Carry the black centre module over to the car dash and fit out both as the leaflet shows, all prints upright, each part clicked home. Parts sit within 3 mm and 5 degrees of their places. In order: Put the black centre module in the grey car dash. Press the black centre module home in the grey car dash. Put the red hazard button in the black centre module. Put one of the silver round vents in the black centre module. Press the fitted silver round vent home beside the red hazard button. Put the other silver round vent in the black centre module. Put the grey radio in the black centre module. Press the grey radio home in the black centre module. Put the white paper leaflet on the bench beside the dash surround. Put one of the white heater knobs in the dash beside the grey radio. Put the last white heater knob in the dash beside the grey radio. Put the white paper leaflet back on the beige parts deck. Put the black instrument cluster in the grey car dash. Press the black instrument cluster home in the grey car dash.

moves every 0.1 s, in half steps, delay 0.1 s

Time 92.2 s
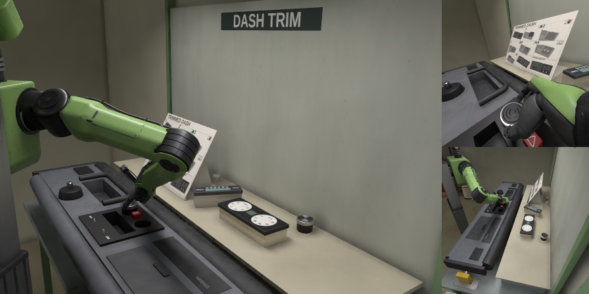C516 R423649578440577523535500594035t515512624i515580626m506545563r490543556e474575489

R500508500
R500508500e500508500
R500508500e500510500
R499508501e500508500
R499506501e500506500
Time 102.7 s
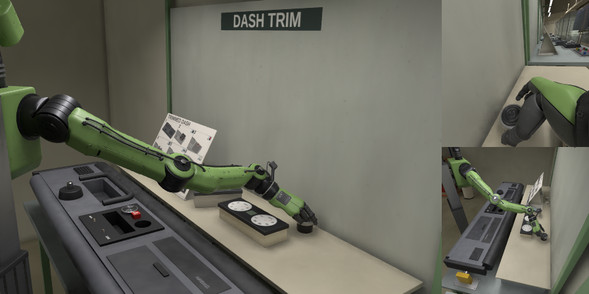C516 R571652560552577538560499420051t515502624i515592625m507543574r490540566e468601526

hold
R500502500
R500500500
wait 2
Rt500509500i500492500
Rt500513500i500488500
Rt500512500i500489500
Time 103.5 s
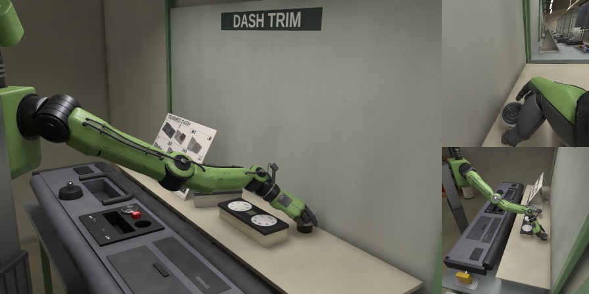C516 R571653561551577539560500420048t515503624i515590626m507543574r490540566e468601526

Rt500511500i500490500
Rt500503500i500496500m500500499
Rt501510499i501489499m500500497r500500497
Rt501518497i502481497
Rt501519497i502481497m500500497r500500497
Rt501522497i502478497m500500497r500500497
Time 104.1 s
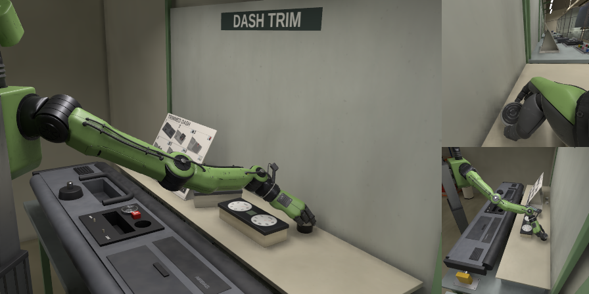C516 R571653561551577539560500420034t515513624i515581625m507543571r490540563e468601526

Rm500500497
Rm500500497r500500497
Rt502521497i502479496m500500497r500501497
hold
R500496500m500500497r500501497
R500488500e500488500
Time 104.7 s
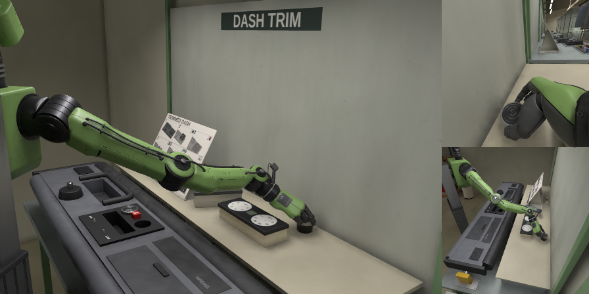C516 R571653561551577539560500420034t515513624i515580625m507543566r490541558e468601526

R500476500500498500500e500474500
R499462501m500501498r500501499e500462500
R497452500500500500500e500456500
R499444499e500454497
R499442499e501452496
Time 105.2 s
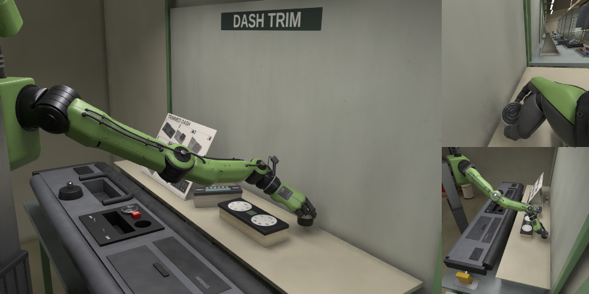C516 R571644561551577539560500420035t515513624i515580625m507544563r490543556e468591526

R499448499e501454499
R499454499e500456500
R499452499e500454500
R497454500e500456500
R499452499e500456500
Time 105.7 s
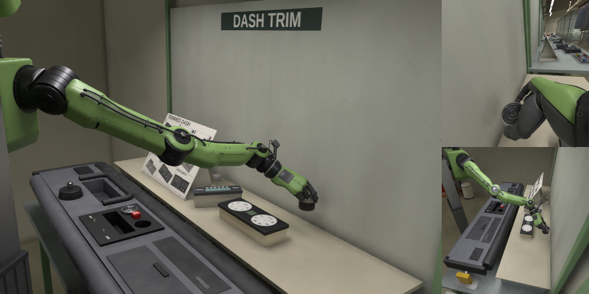C516 R571631561552576538560499420035t515513624i515580625m507544563r490543556e468578526

R499452499e500456500
R499452499e500456500
R497454500e500456500
R497454500e500456500
R499456499e500456500
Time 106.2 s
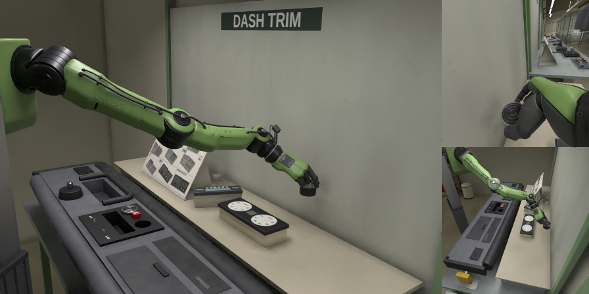C516 R571618561552576538560500420035t515513624i515580625m507544563r490543556e468566526

R499464499e500456503
R497476500e499468504
R499488501
hold
hold
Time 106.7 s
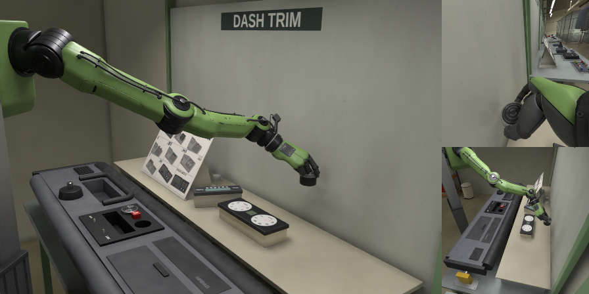C516 R571612561551577539560500420035t515513624i515580625m507544563r490543556e468559526

hold
hold
R489508508497494497500
R477520519496484496500
R463534528496476493500
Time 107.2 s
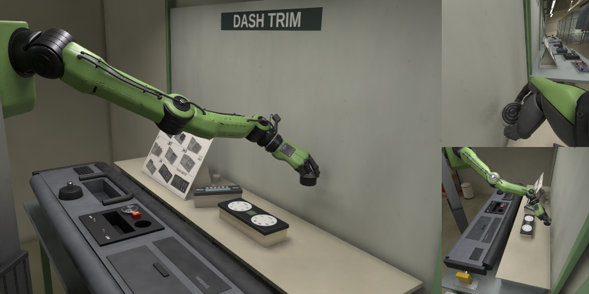C516 R569613562551577540563499422035t515513624i515580625m507544563r490543556e467562524

R451538530497470491500
R442542532499466493500
R437538530501464496500
R436534529500464497500
R435530524501462499500
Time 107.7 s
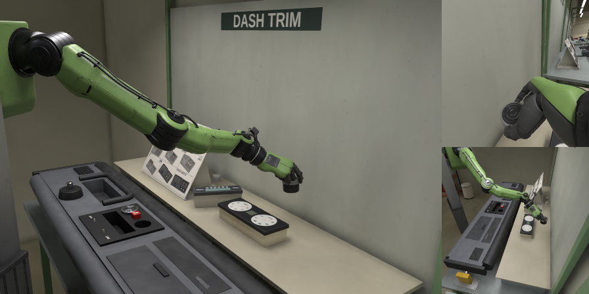C516 R555623570542574552582493444035t515513624i515580625m507544563r490543556e464568508

R433526523501462499500
R432524519501462501500
R429522516500462503500
R426518513500462503500
R428514512499462504500
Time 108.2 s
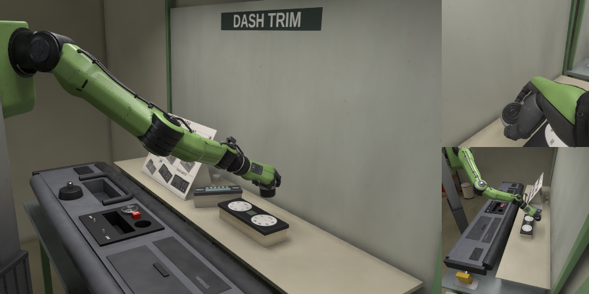C516 R538628575524574563596494472035t515513624i515580625m507544563r490543556e463567497

R428512509497462503500
R428510506497462503500
R428506503499464504500
R426506502497464506500
R425504500496462504500
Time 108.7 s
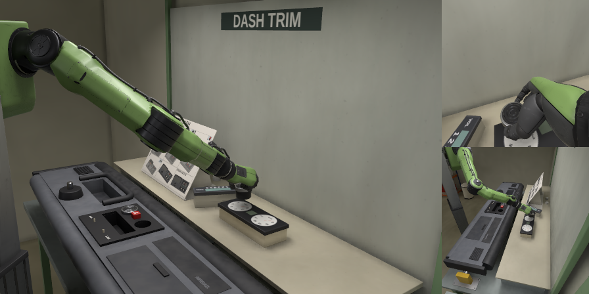C516 R516632578497576565600497509035t515513624i515580625m507544563r490543556e464560487

R426502499496462501500
R426502499497464503500
R425502497497464503500
R424502493497462503500
R421502490497462503500
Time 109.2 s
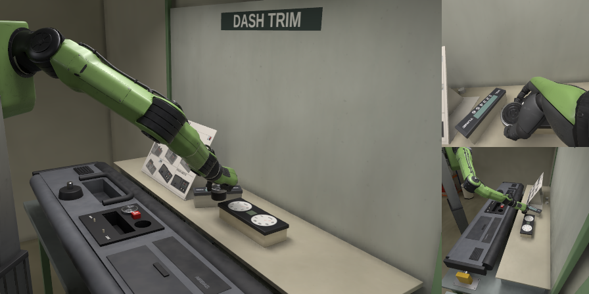C516 R498633578476578558592500539035t515513624i515580625m507544563r490543556e465555484

R418502487497462503500
R414504483499462501500
R411504480499462501500
R408506475500464503500
R406508469501466501500
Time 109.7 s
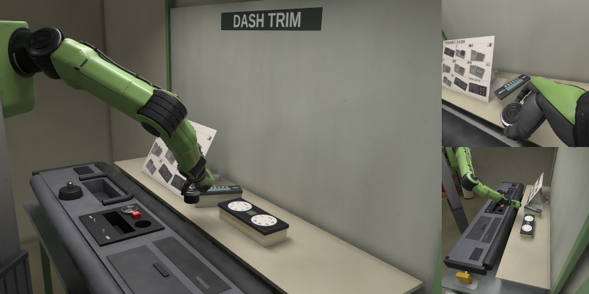C516 R472634573455578543571502570035t515513624i515580625m507544563r490543556e466550480

R406514460501472501500
R407518456503478503500
R416522453504486501500
R427524454504492501500
R441522459
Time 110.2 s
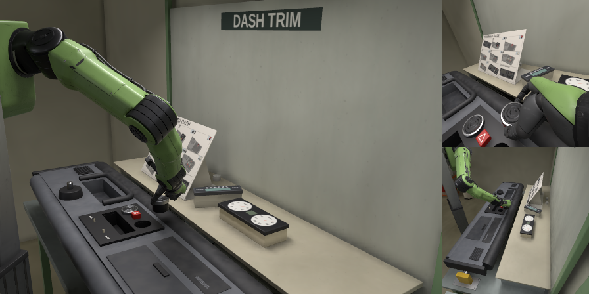C516 R448639562447577535555500583035t515513624i515580625m507544563r490543556e458555470

R457518467
R472512477499502501500
R483508486
R492504494
hold
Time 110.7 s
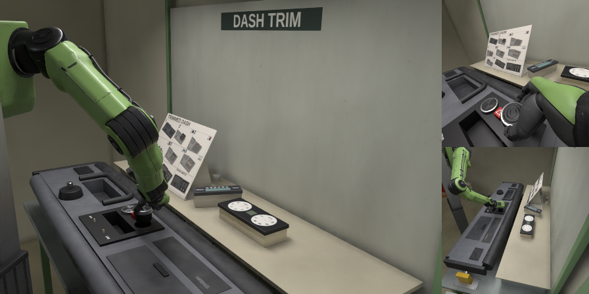C516 R439643555446576536556500583035t515513624i515580625m507544563r490543556e451558464

hold
hold
hold
R499502499
R497506497501502499500
R497510494
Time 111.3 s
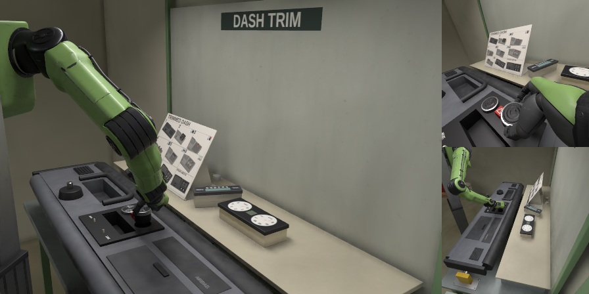C516 R438644555447577536556500583035t515513624i515580625m507544563r490543556e451559464

R497510497500504500500
R499510499500506500500
R500510500500506500500
R500510500500506500500
R499510499500506500500
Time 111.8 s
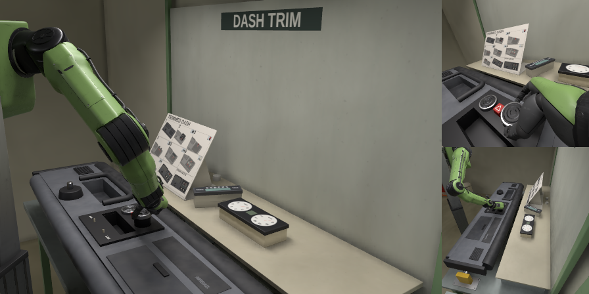C516 R438646555449576539560500580035t515513624i515580625m507544563r490543556e447562462

R499510499500506500500
R500510500500506500500
R500510500500506500500
R497510500500506500500
R497510500
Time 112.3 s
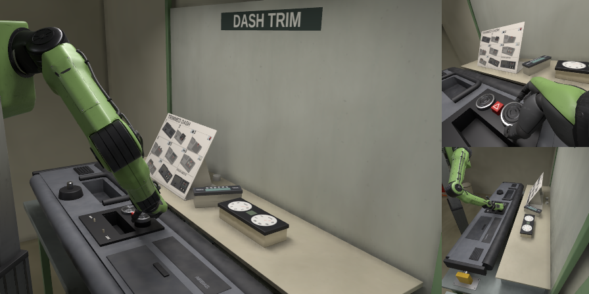C516 R438649554451576542564500577035t515513624i515580625m507544563r490543556e443565461

R500510500500504500500
R500512500500506500500
R500512500
R499508499500504500500
R499504501
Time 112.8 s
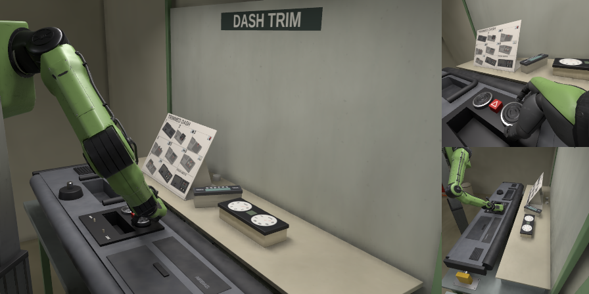C516 R438652554452576544567500574035t515513624i515580625m507544563r490543556e439568461

hold
hold
Rt502520497i501481497m500501500
Rt501509499i501491499
Rt500499500i500501500m500499500
Rt500498500i501502500m500499500
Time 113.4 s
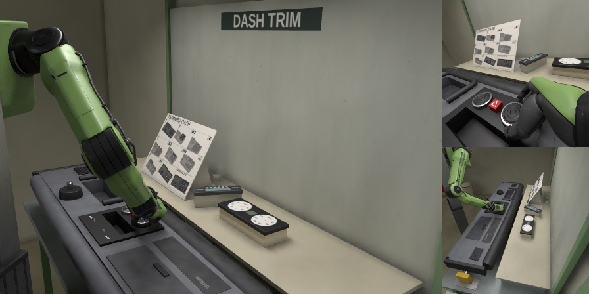C516 R438652555453576544568500574036t515512624i515581625m507545563r490543556e439569461

Rt500497500i500503500
Rt500497500i500503500
Rt500495500i500505500m500500504r500499503
Rm500500506r500499505
Rt500498500i500502500m500500506r500499506
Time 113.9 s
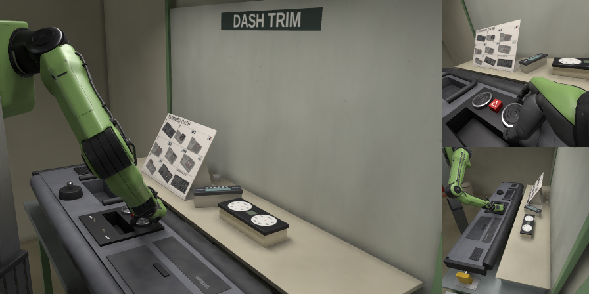C516 R438652555453576544568500574043t515507624i515587625m507544565r490542557e439569461

Rm500500506r500499506
Rm500500505r500499505
R500494500500498500500
R500484500499496501500m500500502
R500482500497496503500
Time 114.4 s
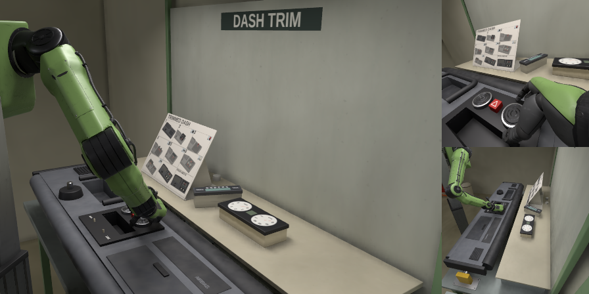C516 R438652555452576544567500574045t515506624i515588625m507544573r490541565e439568461

R500486500497498503500
R500492500
hold
hold
Rt500501500i500498500r500500501
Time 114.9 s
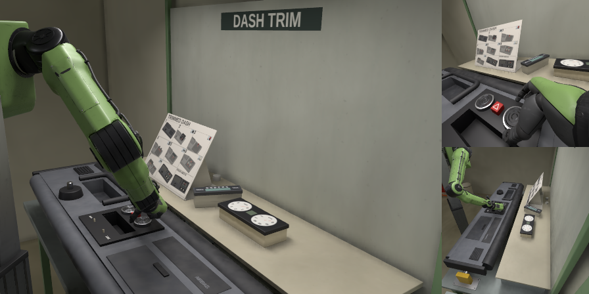C516 R438649555450576541566502575045t515506624i515588625m507544574r490541565e443565461

Rt500510500i500489500
Rt500512500i500488500
Rt500511500i500488500
Rt500509500i500495500
Rt500507500i500495500
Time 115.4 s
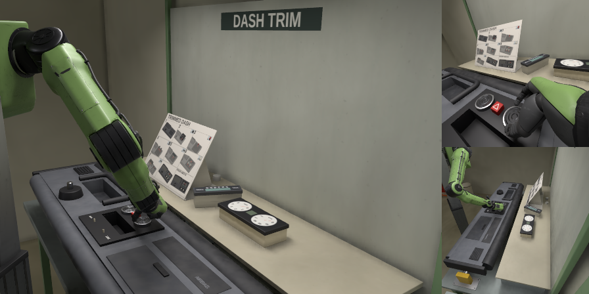C516 R438649555450576541566502575025t515519624i515574625m507544574r490541566e443565461

Rt500500499i500496500
Rt500499500i500499500
Rt500502500i500498500
Rt501511499i501491498m500500498r500500498
Rt500503500i500499500m500500501r500499500
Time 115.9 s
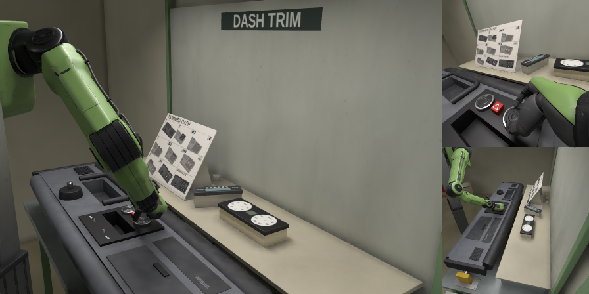C516 R438649555450576541566502575017t515524624i515568625m507544573r490541566e443565461

hold
Rr500500501
R500502500
R500506500501502499500
R500508500
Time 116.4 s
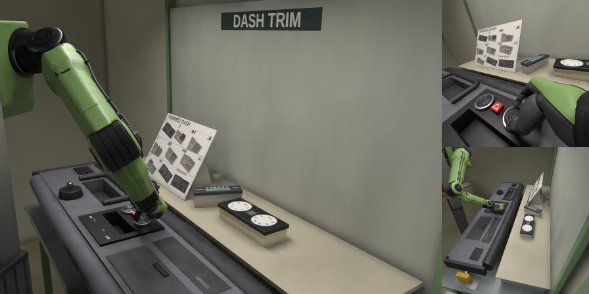C516 R438649555450576542566502575018t515524624i515570625m507544575r490540566e442565461

R499510499501502499500
R499512499500502497500
R499514499500502497500
R500500503500500500500i499500500
Rt497500500
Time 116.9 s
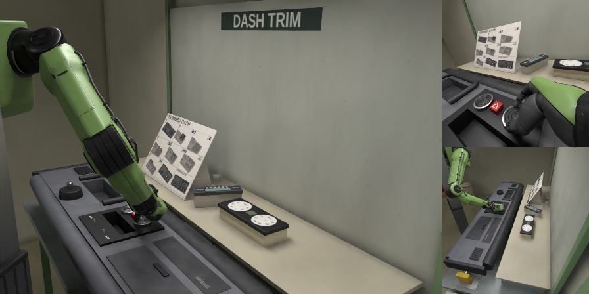C516 R438650555452576544567500575018t517524624i516569625m507544575r490540566e441567461

Rt497500500
hold
hold
hold
R501500499
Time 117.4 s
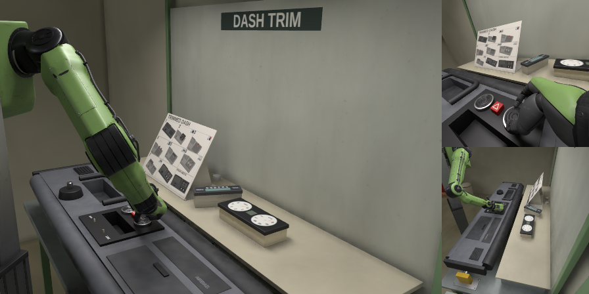C516 R438650555451576543566500575018t515524624i515570625m507544575r490540566e441567461

R501492499i500501500e500490500
R501478499e500478500
R500468500e500468500
R499472499t501500500i500499500e500472500
R497484500i500499500
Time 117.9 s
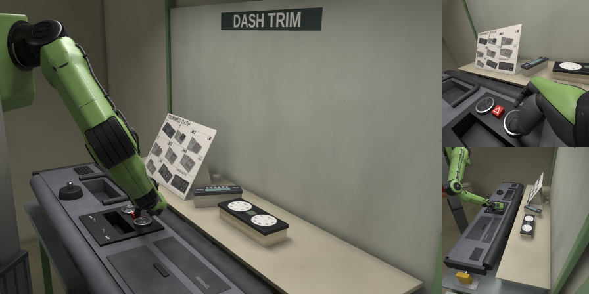C516 R438645555451576543566500575018t514524624i515570625m507544575r490540566e441561461

R499496501
hold
hold
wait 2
Rt500496501i500506501m499500504
Rt500485502i502515502m499502519
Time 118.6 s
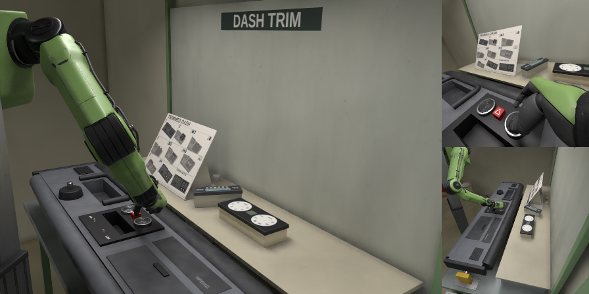C516 R438644555451576543567500575018t515524624i515570625m507544575r490540566e441561461

Rt500475501i504527501m497522541
Rt500473499i505525499m497554544
Rt501480498i506519497m500553529
Rt500487497i505510497m503536508
Rm503518500
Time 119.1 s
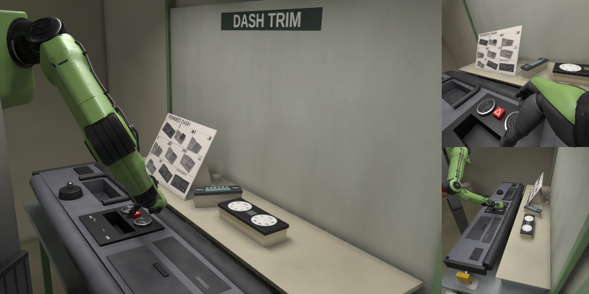C516 R438644555451576543566500575091t515492624i522602625m504595626r490540566e441561461

hold
Rm500505500
hold
hold
hold
R514496495500494497500t500511501i500495500m500494499
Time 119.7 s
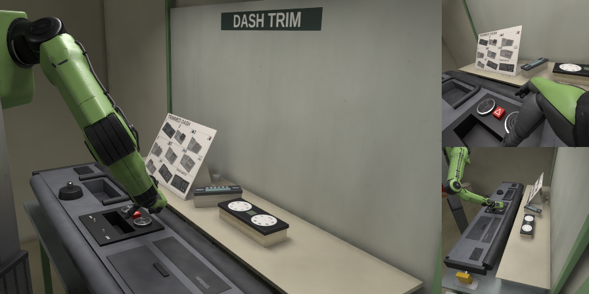C516 R438644555451576543566500575096t515488623i523603625m506606626r490540566e441561461

R530494488500486494500t500516501i500489500m500488499
R548490478497478491500t500514501m500488500
R564490471496474490500t500506500m500494500
R577490467493474490500t500502500i501499499m500494500
R584490463490478490500t500503500i501500500m500498500
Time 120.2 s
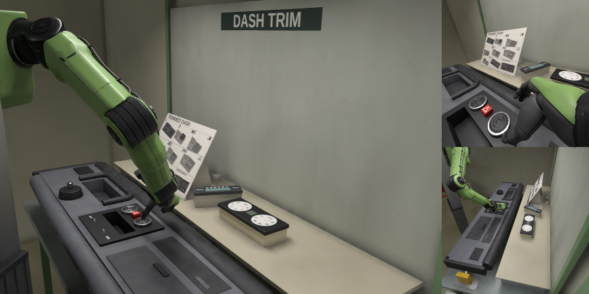C516 R452642548450581531551498586074t515503624i524592625m506593625r490540566e455549467

R588492462489482491500t500501500i500498500m500497500
R588492459486488491500
R588492456486492491500t500499500
R586490456486494491500
R583490459487498493500
